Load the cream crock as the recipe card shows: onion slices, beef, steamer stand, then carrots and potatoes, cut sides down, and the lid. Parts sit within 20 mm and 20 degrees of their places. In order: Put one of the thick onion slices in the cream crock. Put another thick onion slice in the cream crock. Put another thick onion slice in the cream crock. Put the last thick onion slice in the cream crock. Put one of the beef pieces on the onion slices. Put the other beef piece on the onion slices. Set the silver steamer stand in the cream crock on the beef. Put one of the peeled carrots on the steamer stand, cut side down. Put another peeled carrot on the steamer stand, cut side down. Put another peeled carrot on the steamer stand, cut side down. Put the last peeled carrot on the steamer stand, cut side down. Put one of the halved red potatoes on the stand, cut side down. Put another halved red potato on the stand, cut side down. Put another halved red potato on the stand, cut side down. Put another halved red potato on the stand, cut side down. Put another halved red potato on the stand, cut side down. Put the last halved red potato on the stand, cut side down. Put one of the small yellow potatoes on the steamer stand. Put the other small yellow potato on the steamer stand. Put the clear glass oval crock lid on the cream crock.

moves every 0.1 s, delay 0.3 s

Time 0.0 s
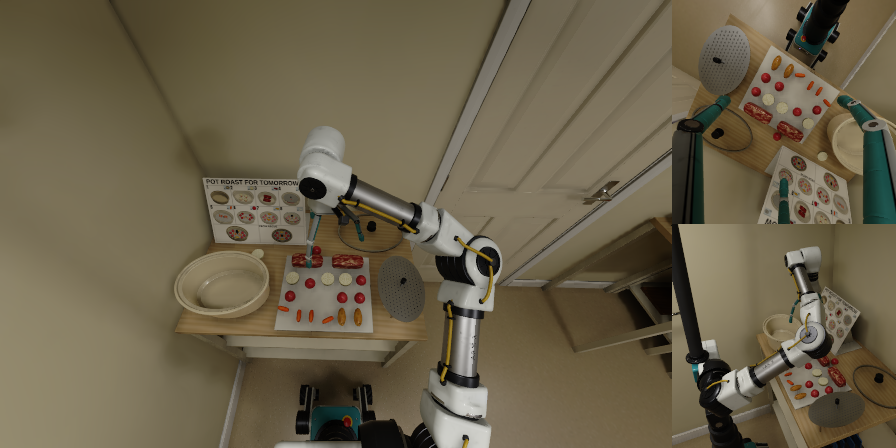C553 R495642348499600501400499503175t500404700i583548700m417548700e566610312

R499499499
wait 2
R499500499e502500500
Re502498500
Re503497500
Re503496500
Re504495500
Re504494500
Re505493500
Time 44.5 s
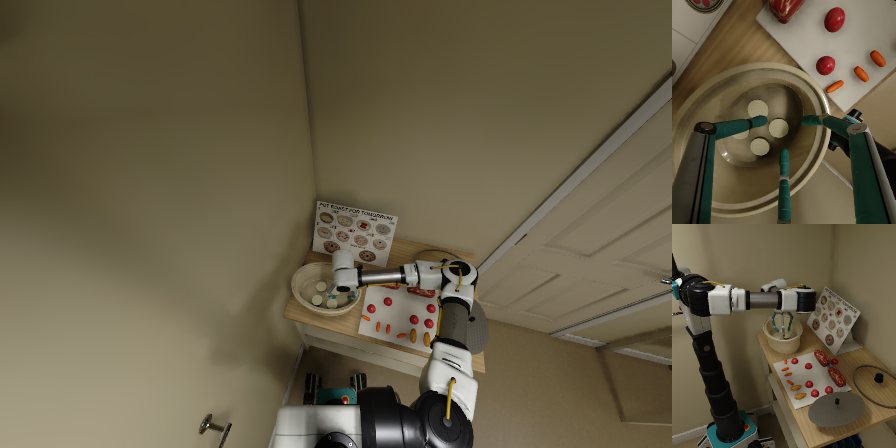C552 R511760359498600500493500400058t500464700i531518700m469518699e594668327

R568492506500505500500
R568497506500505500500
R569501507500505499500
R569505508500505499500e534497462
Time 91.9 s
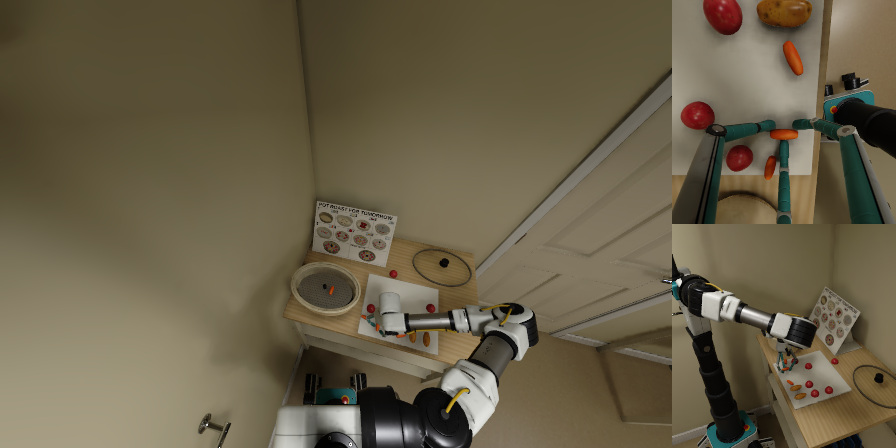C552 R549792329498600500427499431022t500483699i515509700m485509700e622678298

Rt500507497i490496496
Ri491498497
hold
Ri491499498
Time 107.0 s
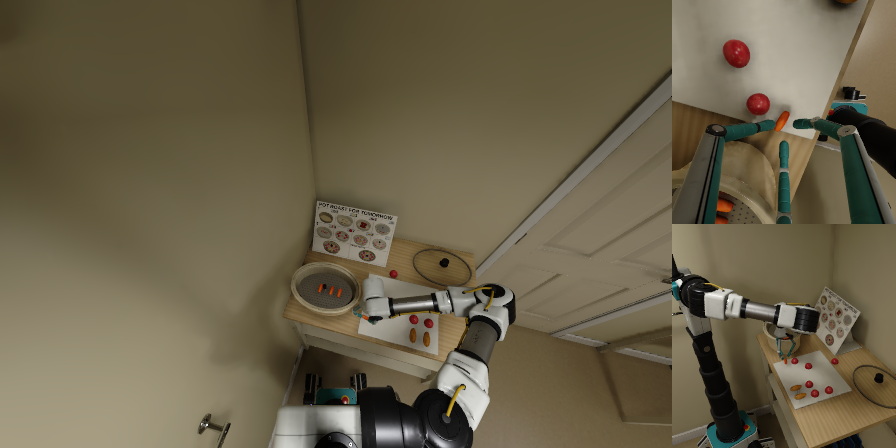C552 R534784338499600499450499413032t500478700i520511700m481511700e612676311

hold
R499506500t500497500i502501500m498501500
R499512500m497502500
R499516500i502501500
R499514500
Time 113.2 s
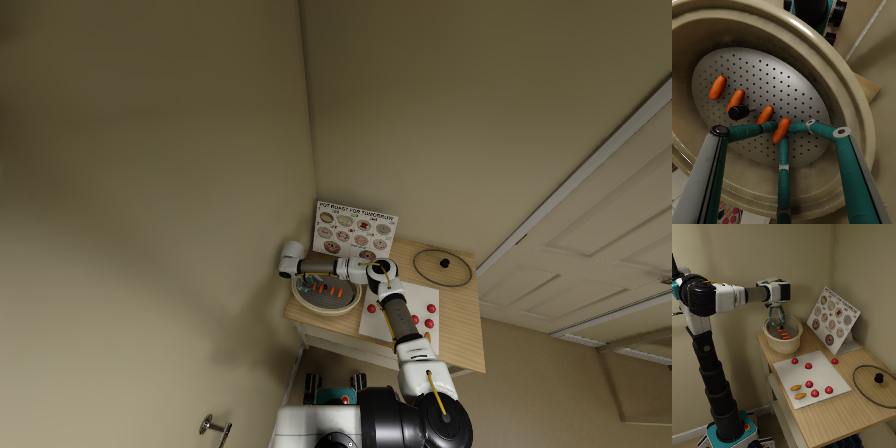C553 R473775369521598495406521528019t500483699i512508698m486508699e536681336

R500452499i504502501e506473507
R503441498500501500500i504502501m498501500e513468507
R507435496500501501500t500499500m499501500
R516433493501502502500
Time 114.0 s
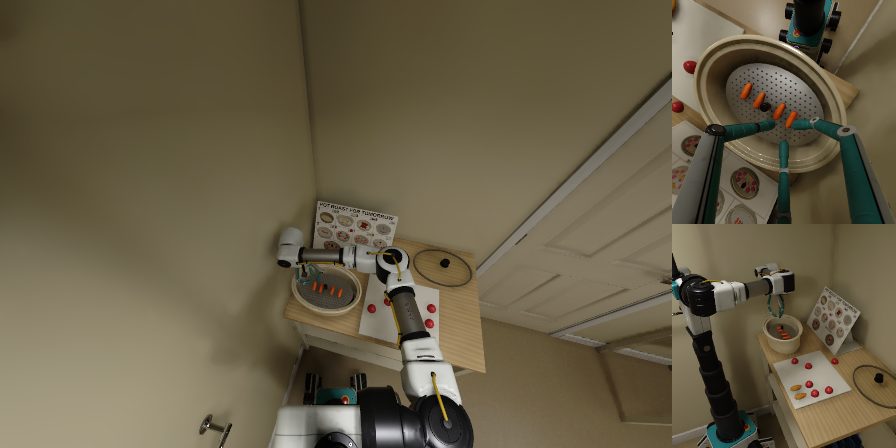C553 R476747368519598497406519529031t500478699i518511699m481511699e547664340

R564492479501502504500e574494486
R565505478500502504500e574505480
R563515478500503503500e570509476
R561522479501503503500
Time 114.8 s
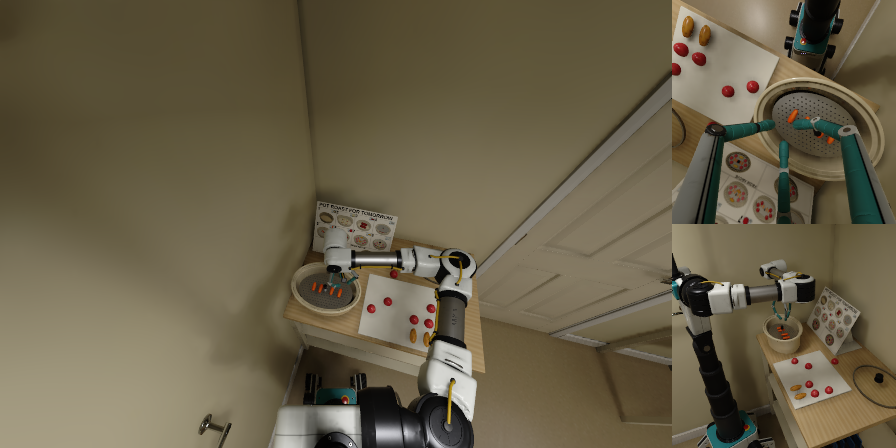C552 R512741356509600499407509534031t500478699i519511699m481511699e592662328

R546547485501502504500
R540552487501502504500e537520463
R535555488501502504500
R525556491501502503500
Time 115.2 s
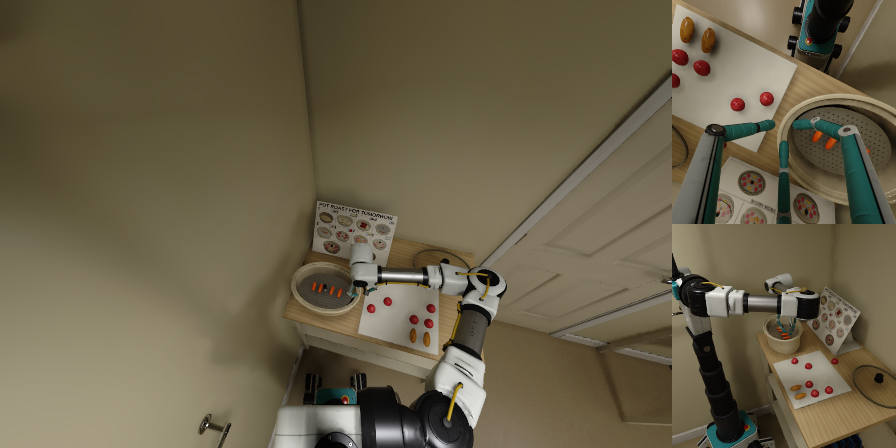C552 R528752351505600500407504536031t500478699i519511699m481511699e605668319

R516552494
R508543496
R502531498501500500500
R499518498
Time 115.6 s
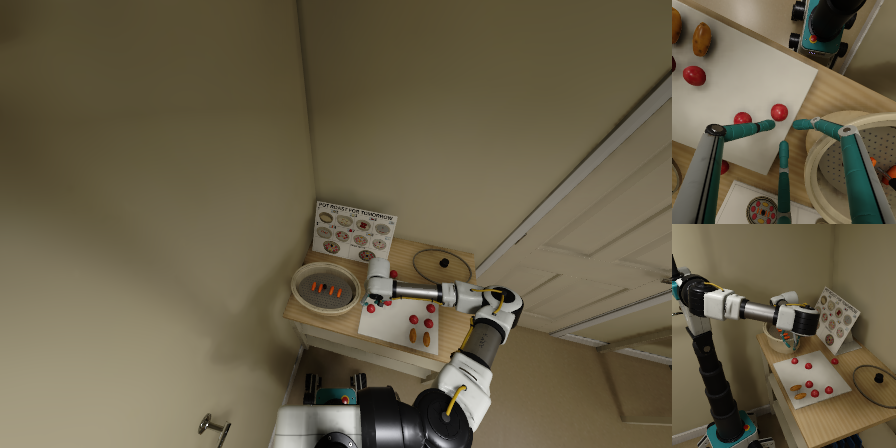C552 R539771348500600501408500539031t500478699i519511699m481511699e615675308

hold
hold
hold
hold
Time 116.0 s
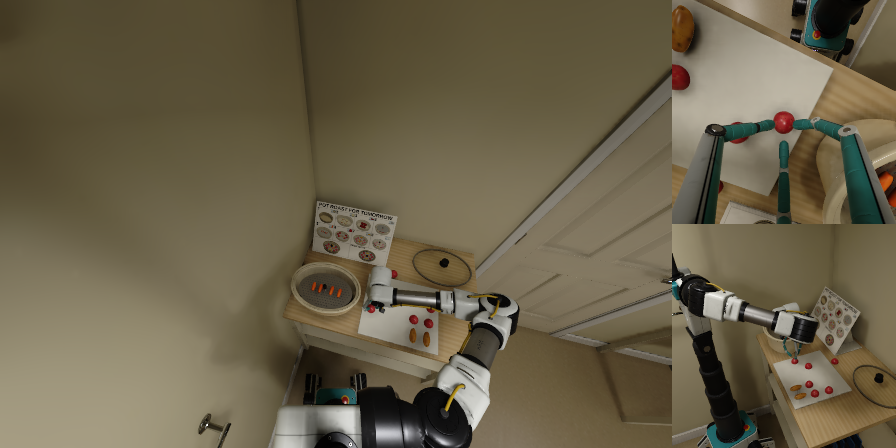C552 R541783347500600501408499539031t500478699i519511699m481511699e615681306

R500503499t500494500i506503500m494503500
R500508499t500488500i511506500m490506500
R501515499t500488500i511506500m489506500
R500517500m493504500
R500516499
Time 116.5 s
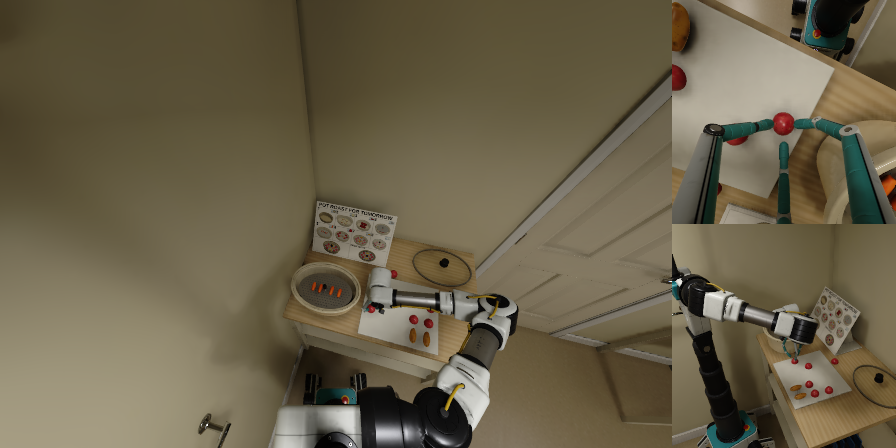C552 R541785347500600502408499539045t500471699i525515699m475514699e615682306

R499512500
hold
R499503499
hold
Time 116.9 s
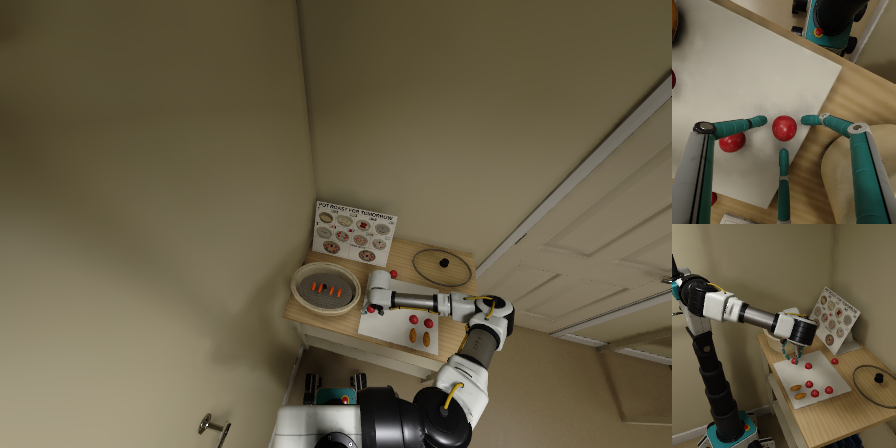C552 R542790347500600502408499539059t500464699i531518699m469518699e614685306

hold
hold
Rt500502500i498499500m502499500
Rt500508500i493496500m507496500
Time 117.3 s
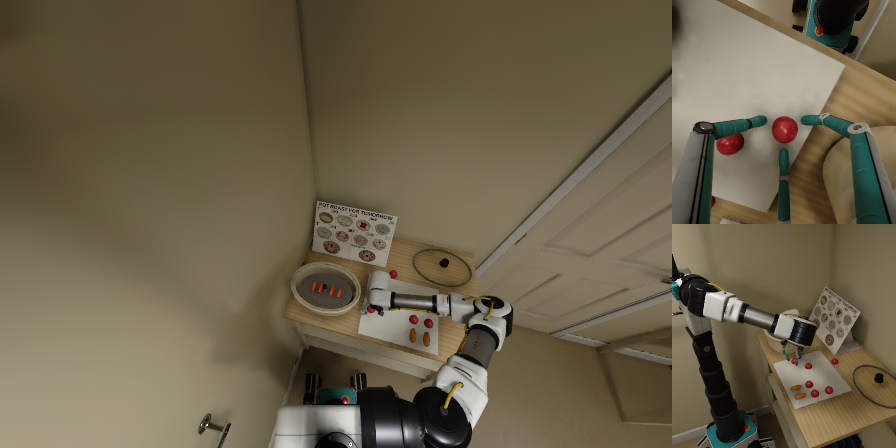C552 R542791347500600502408499539059t500464699i531518699m469518699e613685306

Rt500512500i490494500m510494500
Rt500512500i490494500m510494500
Rt500501500i498499500m502499500
Rt500503499i494497498m506497498
Rt500508497i489494496m512494496
Rt500510497i487493496m513493496
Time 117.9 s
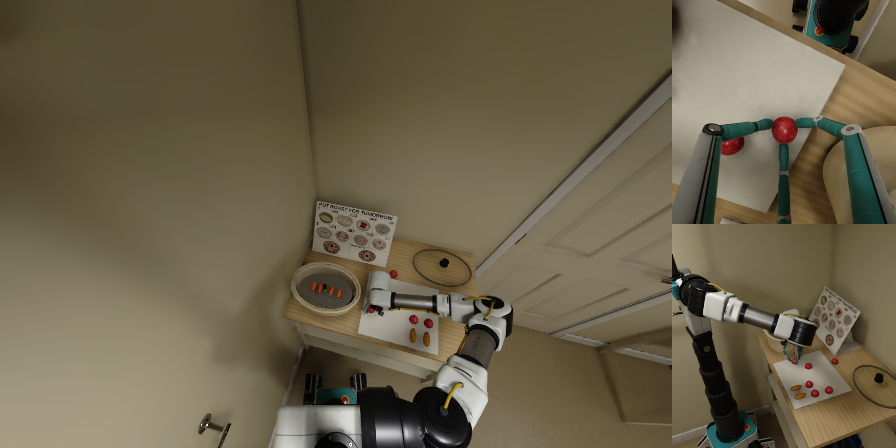C552 R542791347500600502408499539038t500476700i522513700m478513700e614685306

hold
hold
R499490499i489493497e503493500
R499480499e505488500
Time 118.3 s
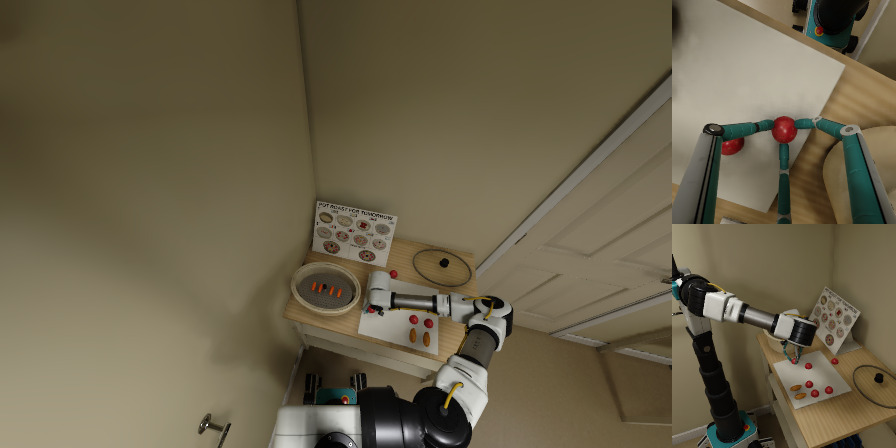C552 R542791347500600502408499539034t500477698i520512699m479512699e614685306

R497463499500500499500e506480502
R495450499499500497500
R490439501498500496500
R485434504498500494500
R478433507498500493500
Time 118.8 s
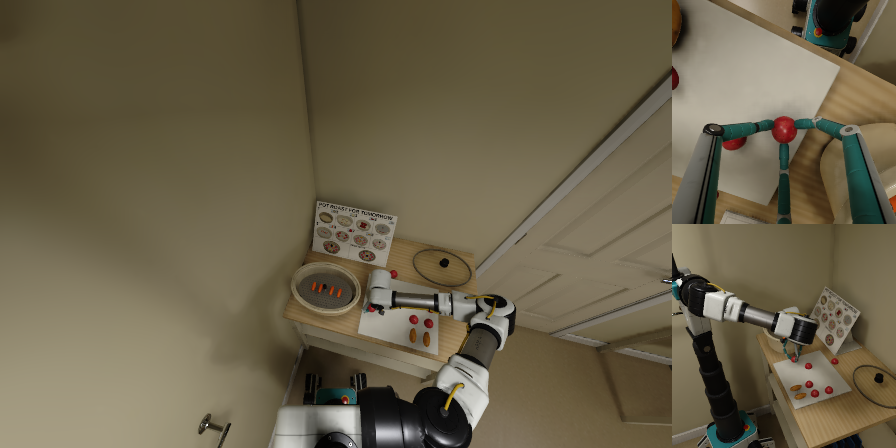C552 R542786347500600502408499539034t500477698i521512699m479512699e614682306

R472437509497500492500
R462449512497500492500e462476537
R453464516497500493500e451483540
R447487518498500493500e444493539
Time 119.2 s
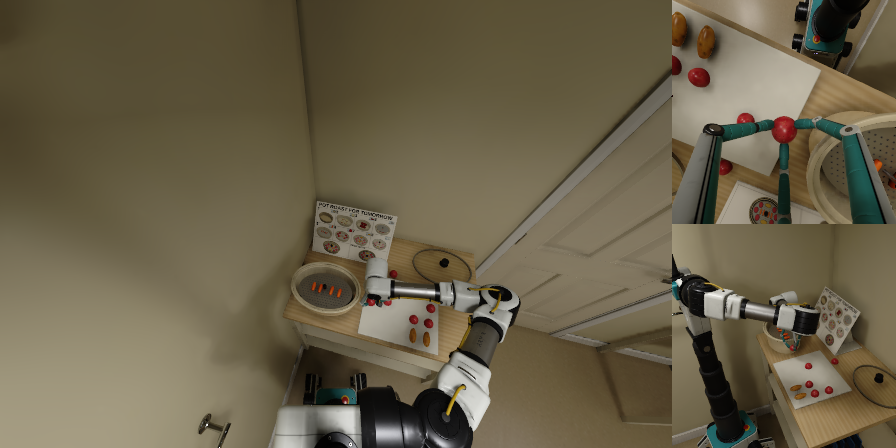C552 R537763349506600500408506539034t500477698i520512699m480512699e610671314

R445509518498500493500e439506535
R453530515498500494500e443517527
R463543511498500495500e452524518
R477546507t500508498m511492496e469525508
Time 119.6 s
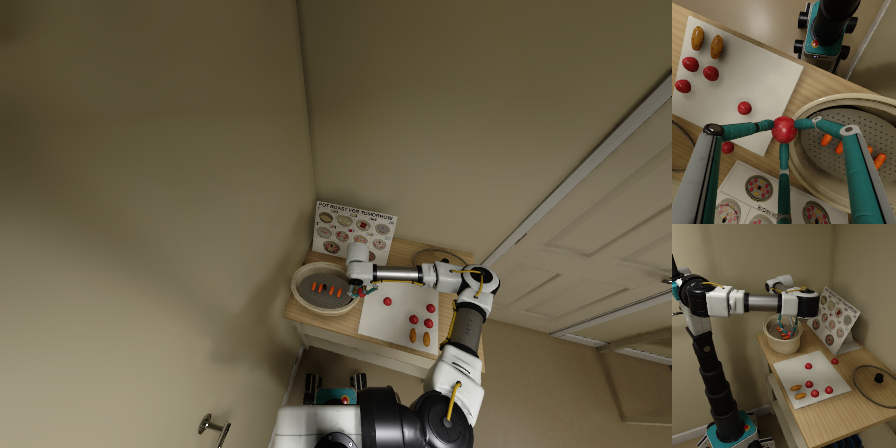C552 R523752354514599497409514539034t500477698i520512699m480512699e592668328

R487542504
R495533501
R498524499501500500500
R499514498
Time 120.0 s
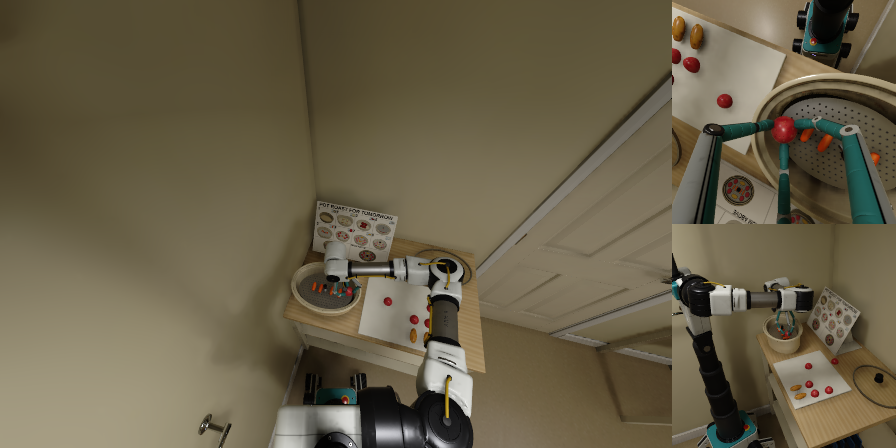C553 R513764357520598494410521538034t500477698i520512699m480512699e581673332

hold
hold
hold
hold
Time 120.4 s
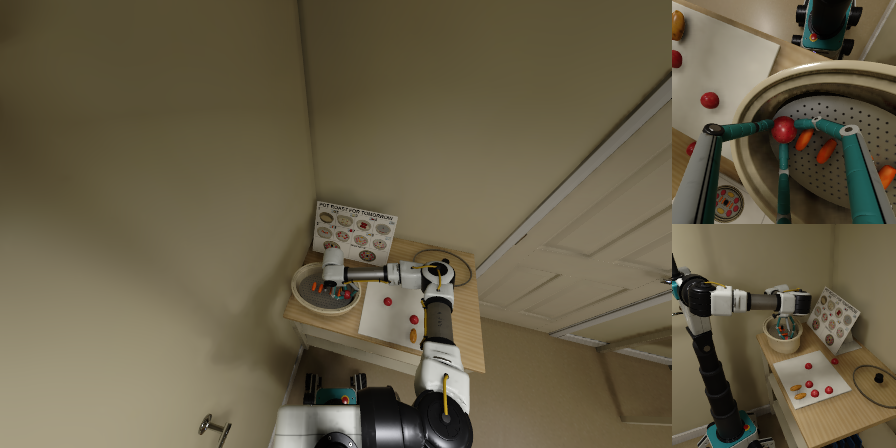C552 R512773358520598494410521538034t500477698i520512699m479512699e578679332

R499500499t500504499i495496498m506496498
Rt500501500i500500501m500500501
Rt500499500i501501500m499500500
R498497499t500499500i501501500m499501500
R499490499t500498500i502501500m498501500
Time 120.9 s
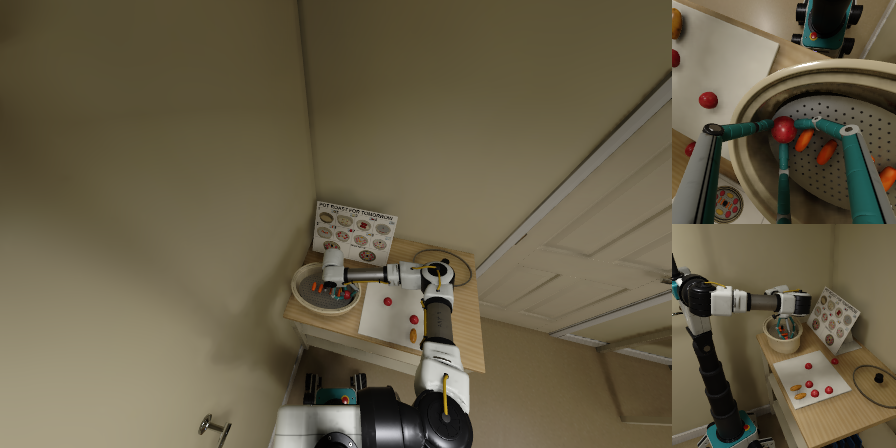C552 R512774358520598495410520539036t500476699i521512699m479512699e578679332

R500481498t500497500i503501500m498501500
R505467497501502500500t500496500i504502500m497502500
R511457495502504501500t500496500m497502500
R525455491503509501500
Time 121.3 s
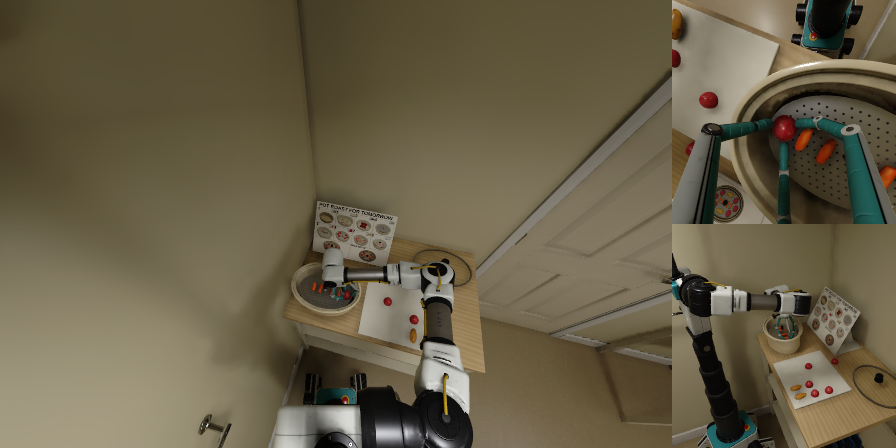C553 R512772358520598495410520539041t500473699i523514699m477513699e578678332

R539461486503514502500e548478482
R551473482504518503500e559483472
R558485480504520503500
R562497479504521503500
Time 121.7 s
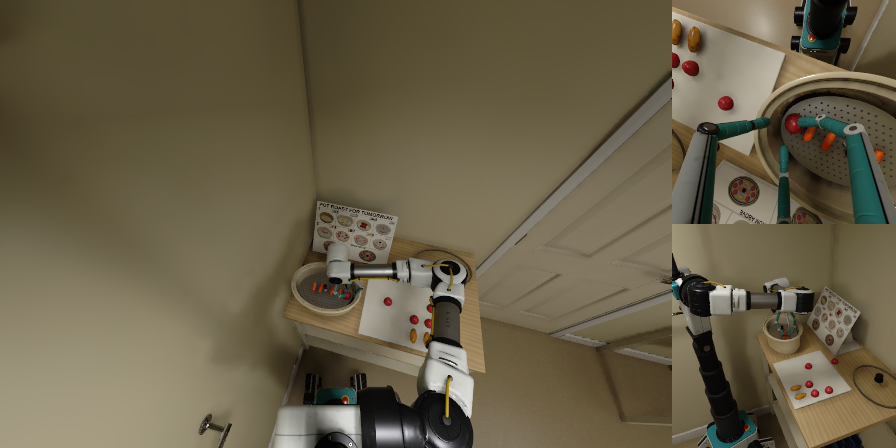C553 R517760356519598496412518544048t500470699i526515699m474515699e584673331

R563505480504521503500
R563511481504521504500
R562515481503521504500
R562519480503521504500
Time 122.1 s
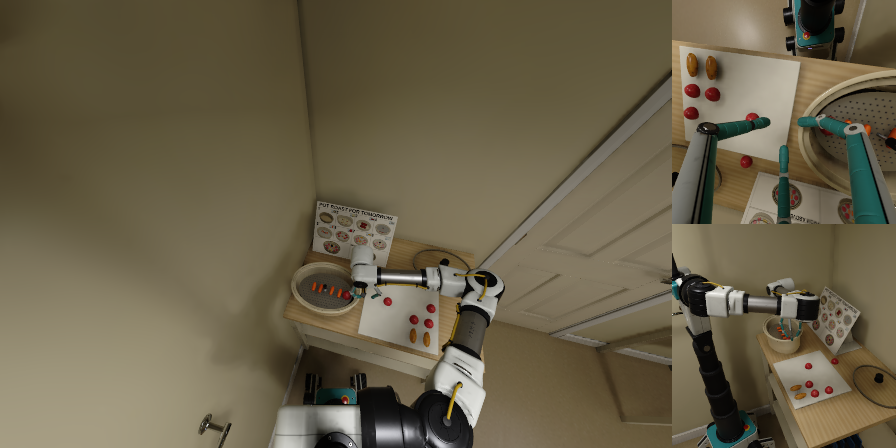C552 R535756350514599498424512564048t500469699i526515699m474515699e604669320

R561521480503521503500e544498441
R560524480503520503500
R559526480503520504500
R558529479502521504500
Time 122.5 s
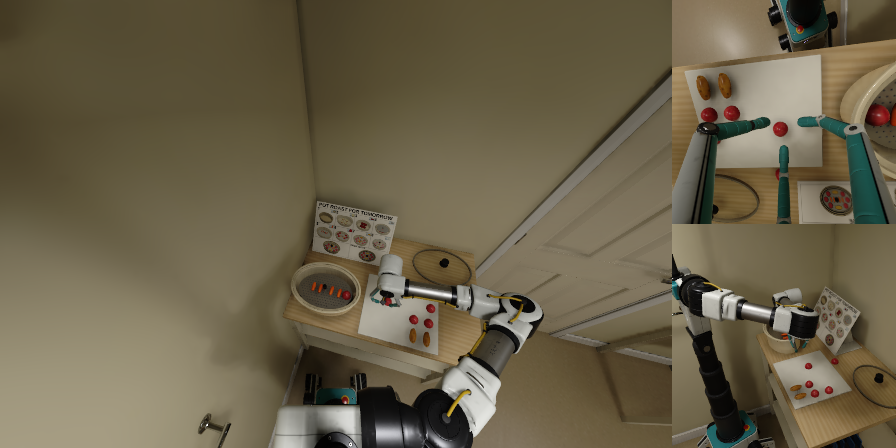C552 R557763343508600499444505583048t500469699i526515699m474515699e625671297

R556531480502520504500
R550532482502517503500
R542531485502512502500
R530527490501507501500
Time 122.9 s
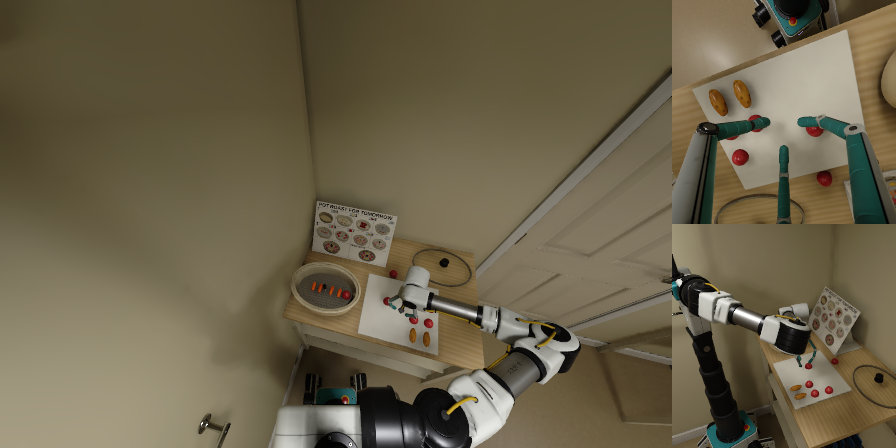C552 R573771338504600500462501592048t500469699i526515699m474515699e633670283

R519521493
R509513497
hold
hold
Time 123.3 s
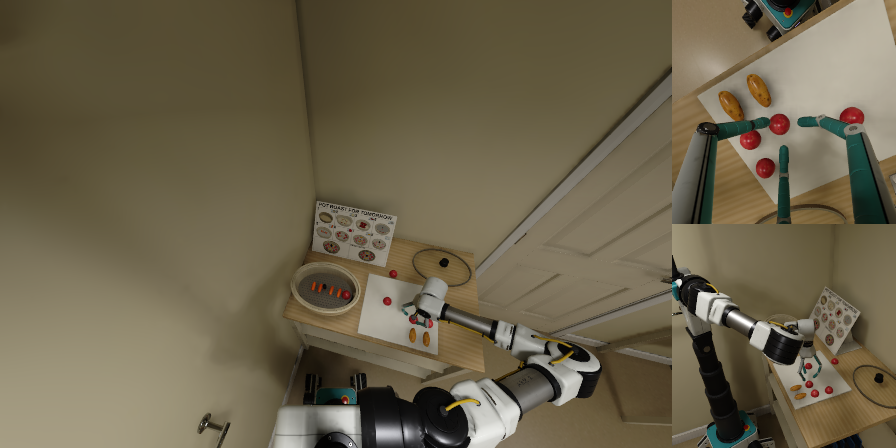C552 R586782333501600501475499597048t500469699i526515699m474515699e637669271

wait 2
R499503499t500494500i505503500m495503500
R500509499
R500515499
R500518500
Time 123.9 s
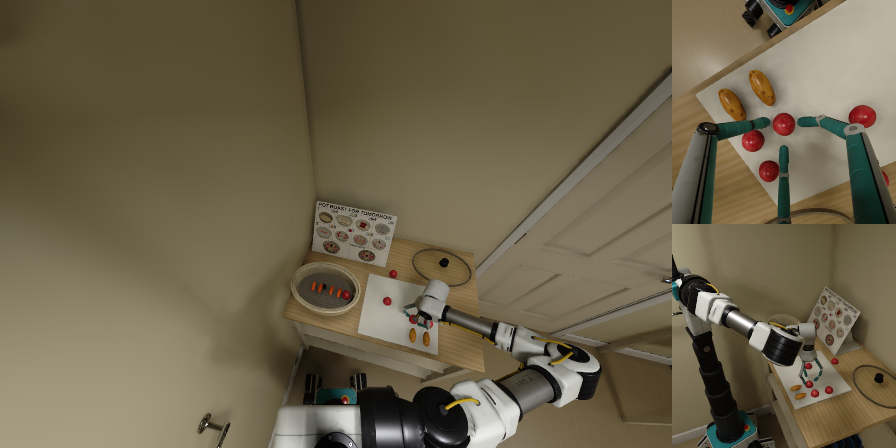C552 R587784333501600501475499597048t500469699i526515699m474515699e637670270

R500516500
R499512500t500500501
hold
hold
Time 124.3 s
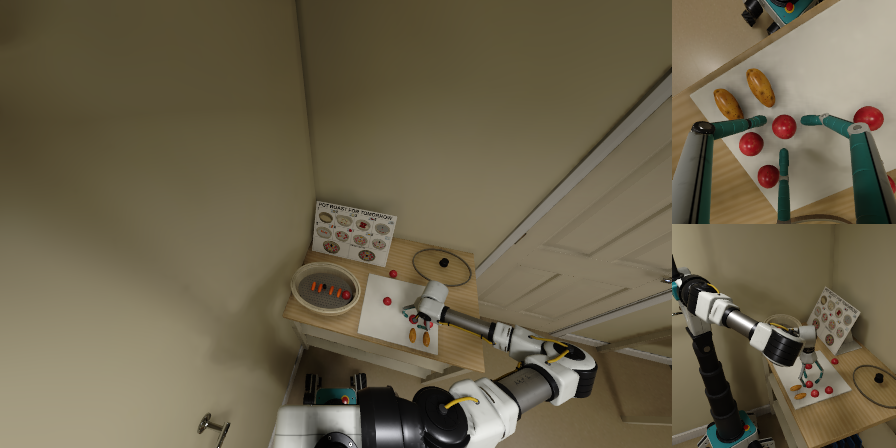C552 R588789333501600501475499597059t500464699i531518699m469518699e636672272

R500500499
hold
hold
hold
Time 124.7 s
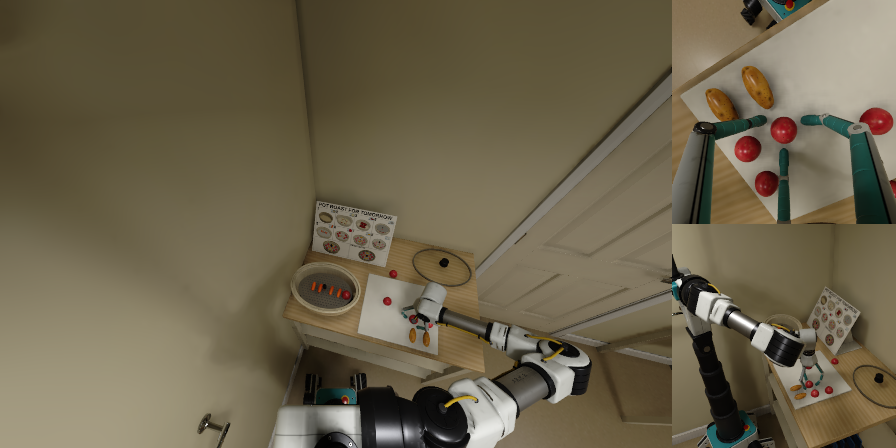C552 R588791333501600501475499597059t500464700i531518699m469518699e636673272

Rt500506500i496497501m504498501
Rt500512500i491495501m509495501
Rt500513500i490494500m510494500
Rt500501500i494497500m506497500
Rt500505498i493496498m506496498
Rt500509497i489493496m511494496
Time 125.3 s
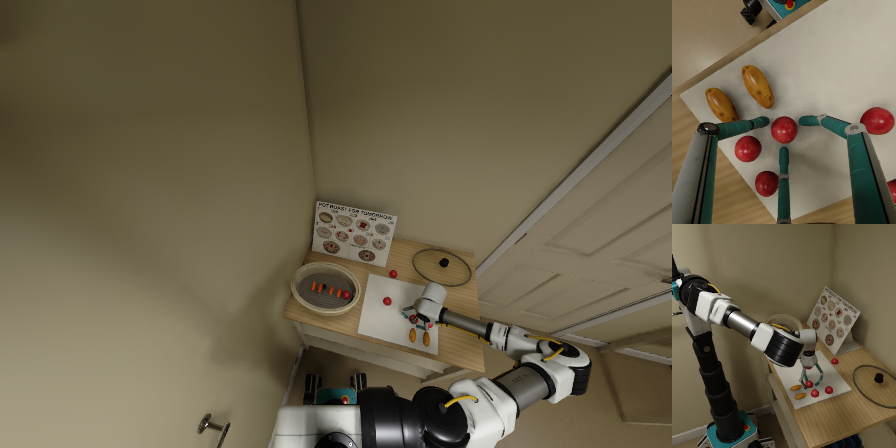C552 R588791333501600501475499597043t500473700i525514700m475514700e636673272

Rt500512497i486492495m514492495
Rt500509498i488493496m511494496
Rt500507499i491495498m509496498
hold
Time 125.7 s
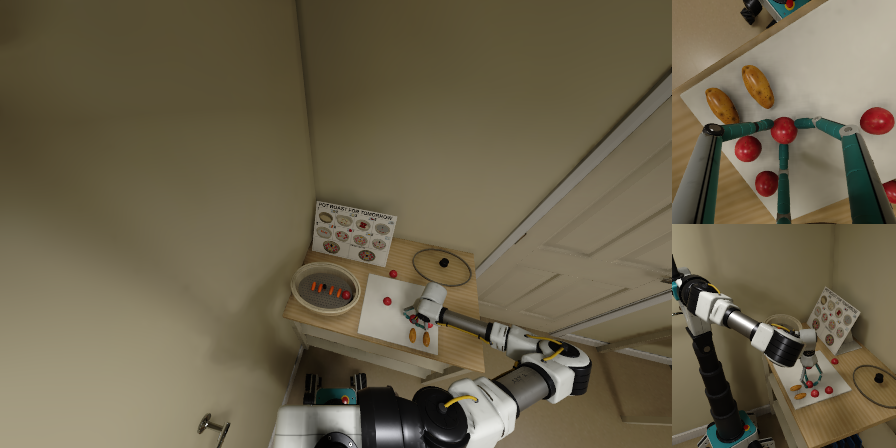C552 R588791333501600501475499597035t500476699i521512699m479512699e636673272

hold
Rt500506498i490495497m509495497
hold
hold
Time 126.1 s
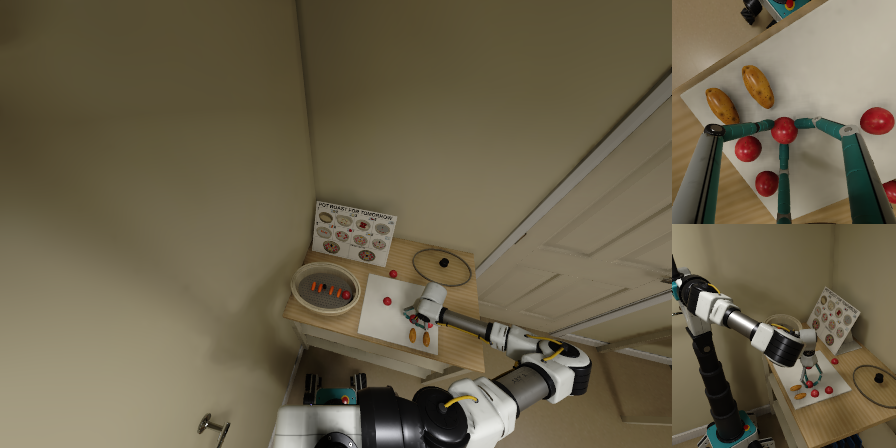C552 R588791333501600501475499597035t500477699i521512699m479512699e636673272

R498490499
R495481500
R484469502500502500500e502489500
R471461504500505500500
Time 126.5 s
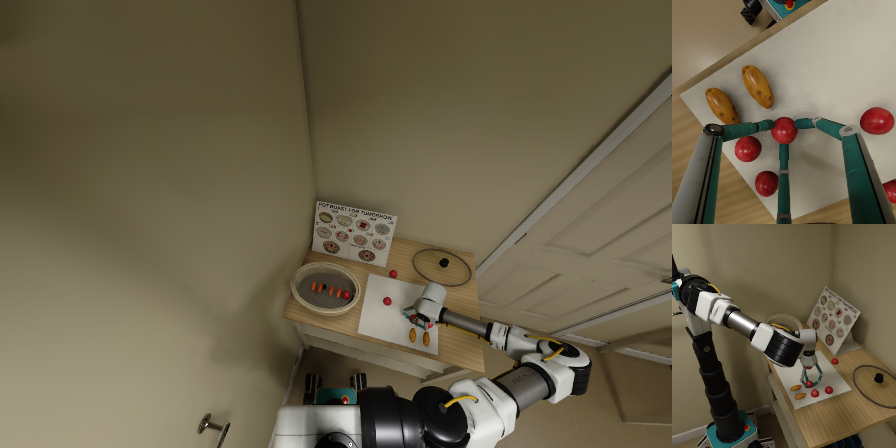C552 R588791333501600501475499597035t500477699i521512699m479512699e636673272

R457458506499510500500
R447459508497514500500
R442462508497517500500
R439464508496519500500
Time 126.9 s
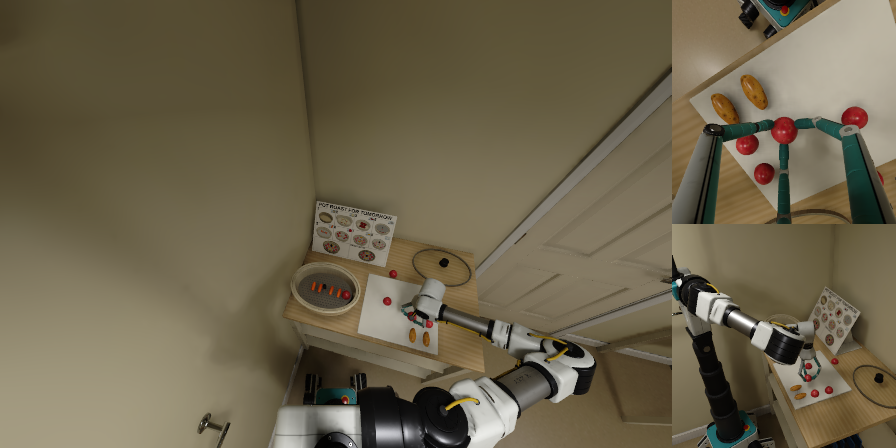C552 R580780335501600501480499598035t500477699i521512699m479512699e636670274

R438466509497519500500e479500543
R437467510497519500500
R435470511497519499500
R434473511496520499500
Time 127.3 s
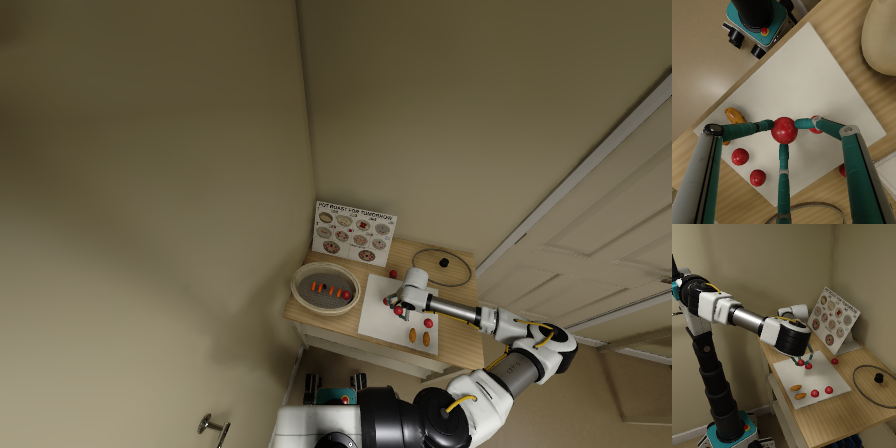C552 R561768338501600497500503600035t500477699i521512699m479512699e630672287

R433477511496520499500
R432480512497520499500m510496498
R431485511497519499500e454503546
R429490510497519499500e452504543
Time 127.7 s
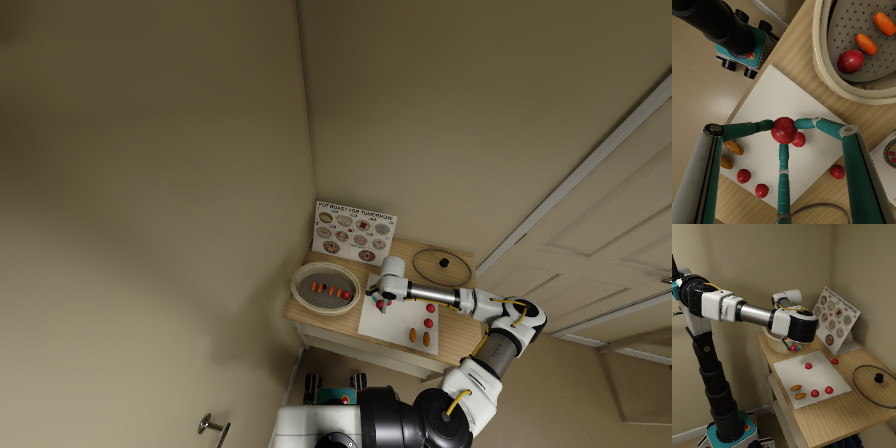C552 R542760341501600494520506598035t500477699i521512699m479512699e622672300

R429498509497519499500e448507540
R430507508497519499500
R439521507498516499500t500506499i488495497m510496497
R450533505499512499500
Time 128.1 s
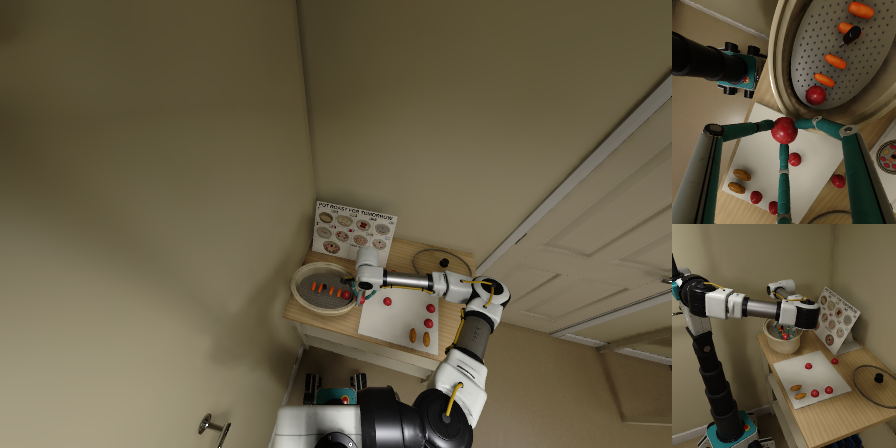C552 R516756346500599489544510589035t500477699i521512699m479512699e602674320

R468540502500507500500
R482539500
R493531500t500507498i487493496m512495496
R498523499t500505499i490495497m510496497
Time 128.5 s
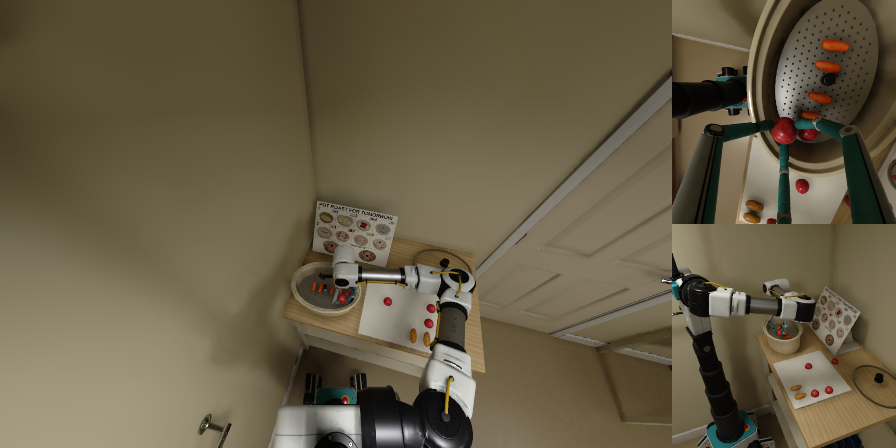C552 R500763348500599487557511582035t500477699i521513699m479512699e590679327

R500513499
Ri489495497
hold
hold
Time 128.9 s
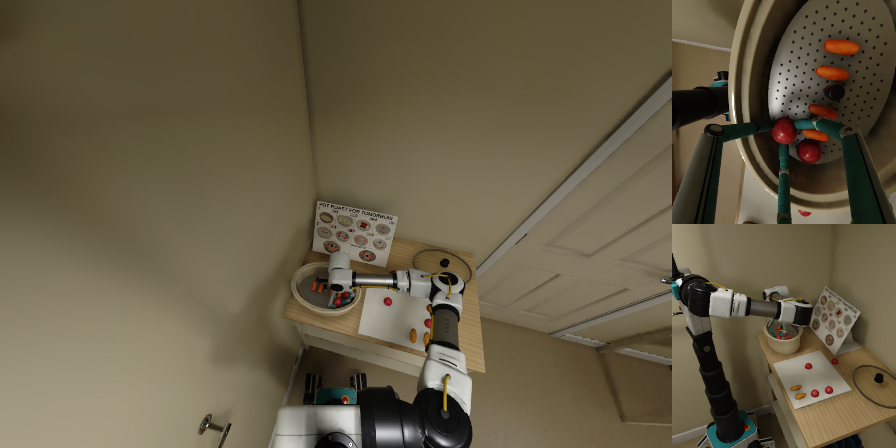C552 R497774349500599487558511581035t500477699i521513699m479512699e586686327

hold
R499500499t500503500i495498499m505498499
R499501500t500501500i500500501m500500501
Rt500499500i501500500m499500500
R499498500t500498499i501501499m499501499
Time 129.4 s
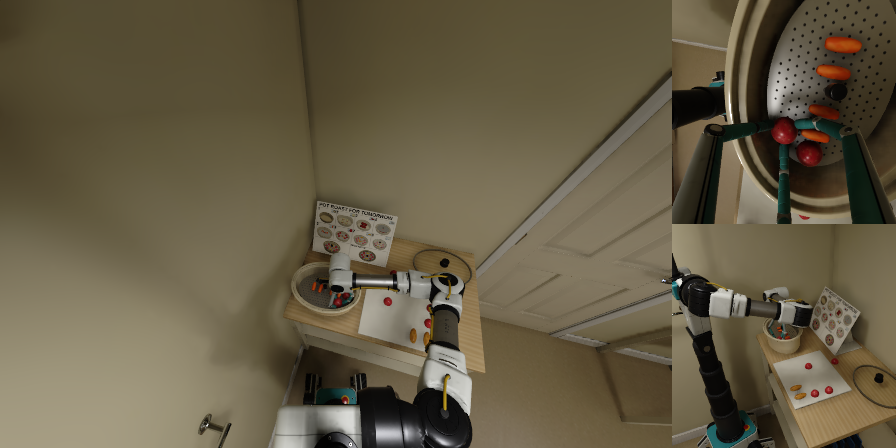C552 R497774349499599487558511581035t500477699i521513699m479512699e586686326

R499490499t500497499i501501499m499501499e501492502
R500480499t500496500i503502500m497502500
R505466499500498500500t500495500i504502500m496502500
R513457499500494500500t500496501i503501500
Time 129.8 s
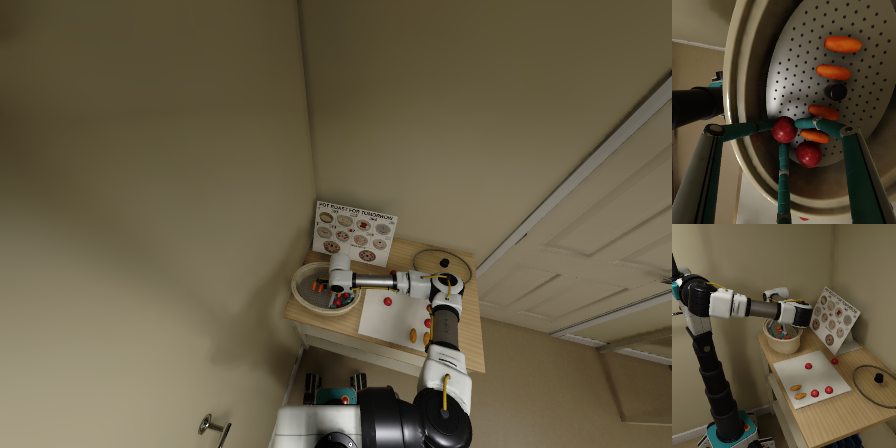C552 R497775349499599487558511581037t500476699i522513700m478513699e585687326

R524457499501488501500
R535465498501482502500
R542475498502479502500
R546483498502477502500
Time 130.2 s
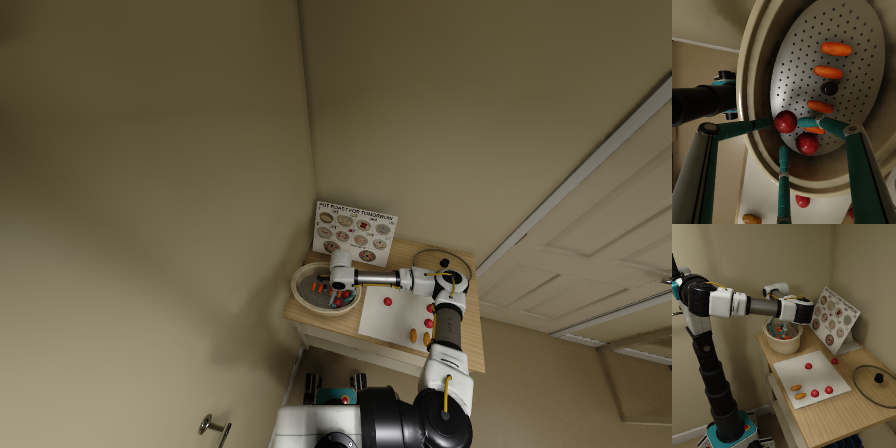C552 R500764349500599487555511583048t500470699i526515699m474515699e590680326

R547491498502476502500e538486477
R547495498501476502500
R546498498501476501500
R546500498502476501500
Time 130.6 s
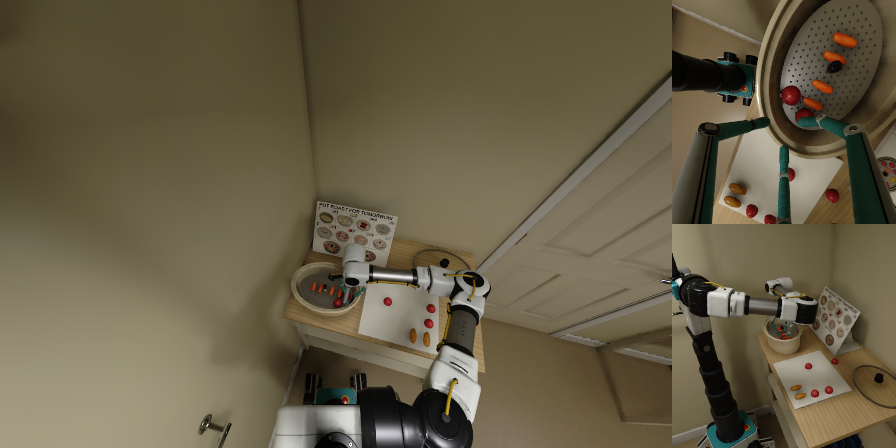C552 R514756348500599490533510594048t500469700i526515699m474516699e603674320

R547502498502476501500
R547503498502476502500
R547505498502476501500
R547506498502476501500
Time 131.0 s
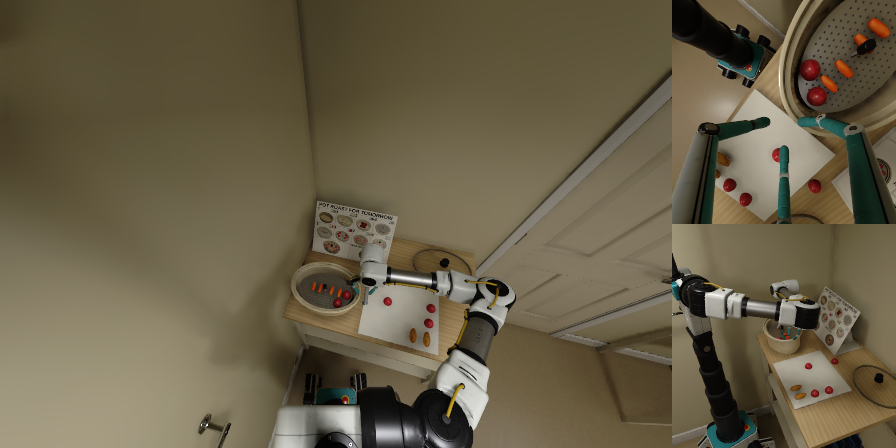C552 R531755348500600492506508599048t500469700i526515699m474516699e614671311

R546508498502476501500e526493468
R545508497502476501500
R544509497502476501500
R544509498502476501500
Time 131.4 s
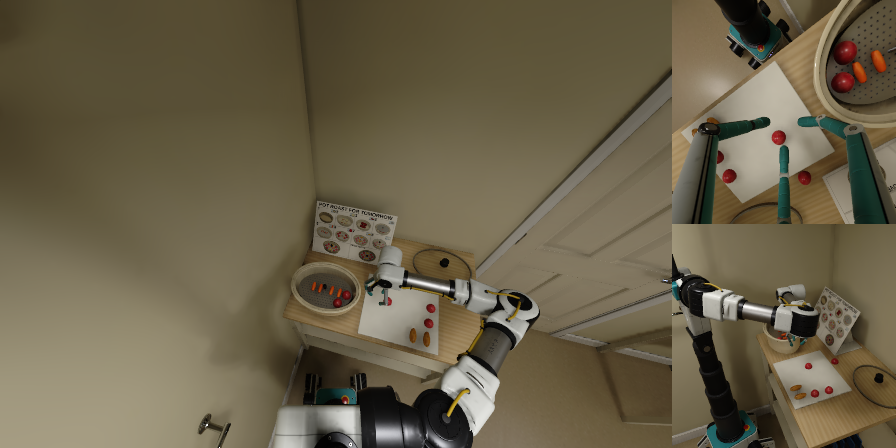C552 R545757347500600494482506598048t500469700i526515699m474516699e621670303

R544511499502476500500
R544511500502476500500
R543513499502476500500
R543514498502476500500
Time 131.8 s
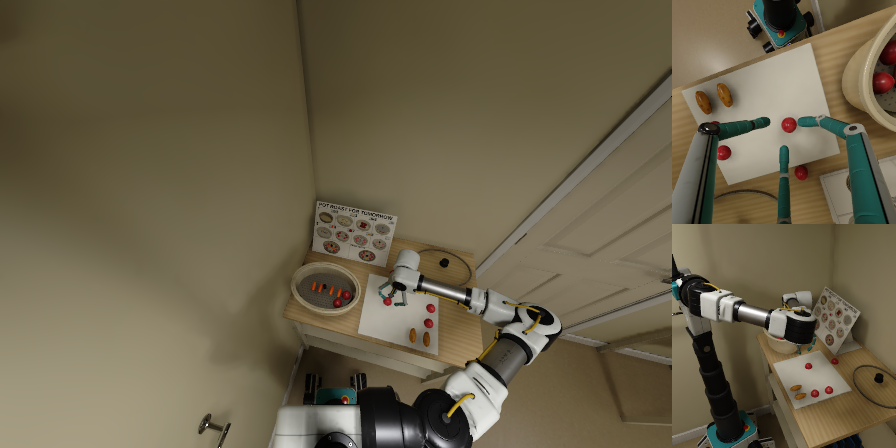C552 R561761347499600496456503589048t500469700i526515699m474516699e628668293

R544514498502476500500
R544514498502476500500
R544514498502476500500
R544516497502476500500
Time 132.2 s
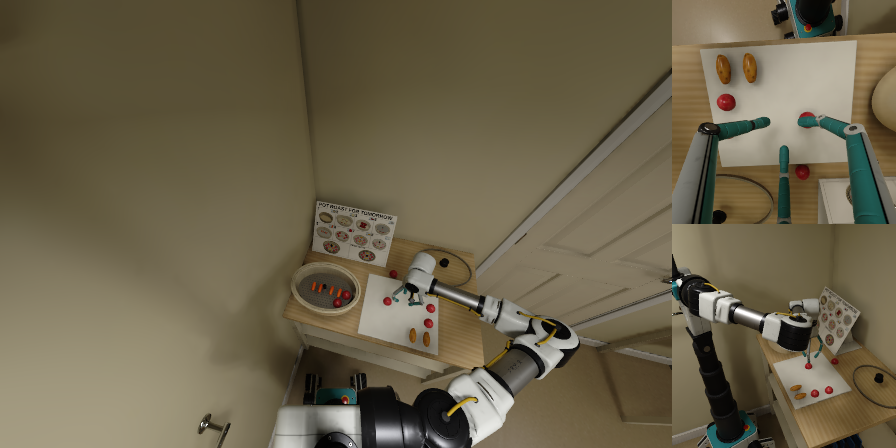C552 R578766347500600498430501572048t500469700i526515699m474516699e633668282

R544517497502476500500e507495482
R545519497502476500500
R545521498502480500500
R543522498502484499500
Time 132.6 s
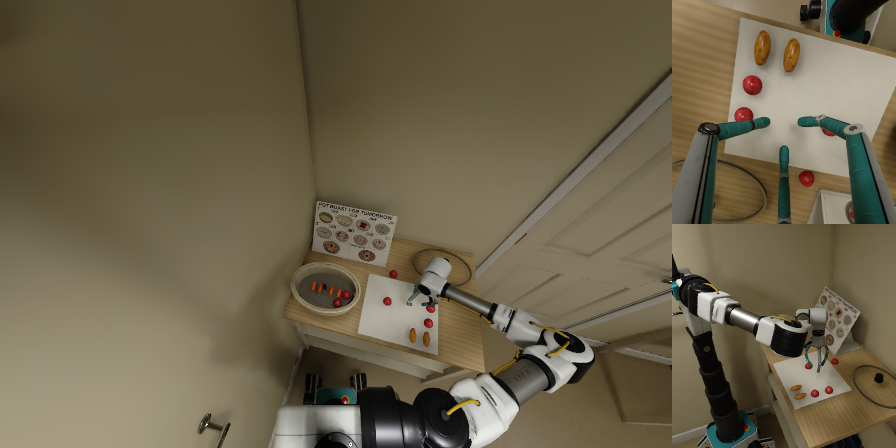C552 R594771347499600500413499550048t500469700i526515699m474516699e636667275

R534522498501491499500
R523519498
R512512498
R504505499
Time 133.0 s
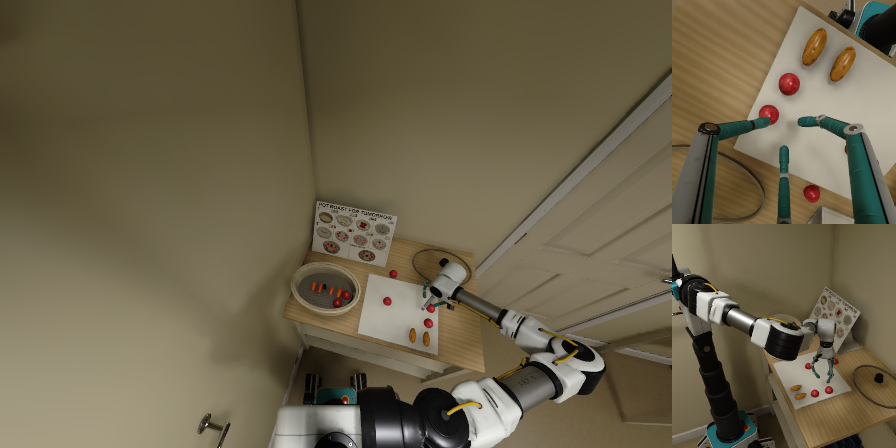C552 R609779347499600502404499529048t500469700i526515699m474516699e637667271

hold
hold
R499504499500499500500t500497500i503501500m497501500
R499509498t500494500i505503500m495503500
